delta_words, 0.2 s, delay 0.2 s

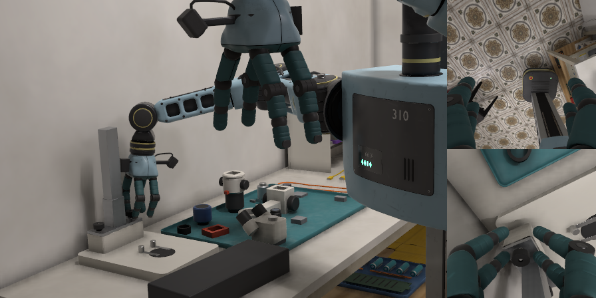R -223 482 1652, -12 99 -7, 48 0 -88, 29, tips 18 -23 131, 19 22 131, -19 23 131, -19 -23 131. L 36 137 771, 0 100 0, -47 0 88, 112, tips 19 66 131, 19 -66 131, -19 -66 131, -19 66 131. Base. Camera 567, -1 20 98, 100 5 0

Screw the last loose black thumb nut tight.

R left 12 down 1 away 8 ccw 41 open 3t500499500i500502500m500501500r500499500 L left 1 tipaway 0 B500500500
